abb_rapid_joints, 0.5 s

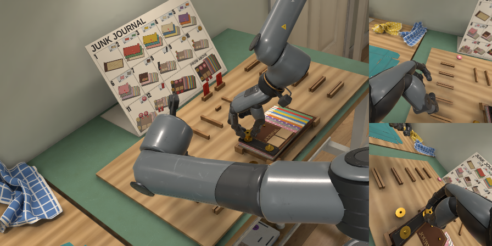R joints 125 29 -110 105 -102 48 -85, 449 112 878, -1 0 -100, 96 28 0, 10, tips 17 32 123, 25 58 124, 6 60 123, -14 43 56. L joints 94 112 -109 103 -55 48 -149, 503 348 943, -12 -62 -78, -86 -33 39, 18, tips 17 -22 107, 26 -70 109, 6 -44 75, -13 -40 67. Torso joints 554. Base. Camera 58 865 1581, 49 -63 -61, -84 -52 -14
T_ROB_R: MoveAbsJ [125.1,29.2,-109.6,105.1,-101.9,48.0,-85.4], vmax, fine, tool0;
T_ROB_R: g_MoveTo 10.1;
T_ROB_R: Set_thumb [16.9,32.5,122.9];
T_ROB_R: Set_index [24.5,58.3,124.2];
T_ROB_R: Set_middle [5.6,59.9,123.5];
T_ROB_R: Set_ring [-13.6,43.1,56.1];
T_ROB_L: MoveAbsJ [93.6,112.0,-108.6,103.1,-55.2,47.9,-148.7], vmax, fine, tool0;
T_ROB_L: g_MoveTo 18.4;
T_ROB_L: Set_thumb [17.5,-22.3,107.5];
T_ROB_L: Set_index [26.1,-70.3,109.2];
T_ROB_L: Set_middle [5.6,-44.0,74.6];
T_ROB_L: Set_ring [-13.1,-40.1,66.6];
Set_torso [554.5];
Set_base [0.0,0.0,0.0];

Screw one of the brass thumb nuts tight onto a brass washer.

T_ROB_R: MoveAbsJ [126.9,18.9,-108.8,95.5,-90.6,66.7,-64.0], vmax, fine, tool0;
T_ROB_R: g_MoveTo 0.0;
T_ROB_R: Set_thumb [19.0,48.5,117.9];
T_ROB_R: Set_index [23.5,49.0,121.0];
T_ROB_R: Set_middle [5.6,50.7,119.6];
T_ROB_R: Set_ring [-13.4,43.2,56.2];
T_ROB_L: g_MoveTo 18.7;
T_ROB_L: Set_thumb [17.7,-22.1,107.2];
T_ROB_L: Set_index [25.9,-70.4,109.1];
T_ROB_L: Set_middle [5.6,-43.9,74.0];
T_ROB_L: Set_ring [-13.1,-40.1,66.7];
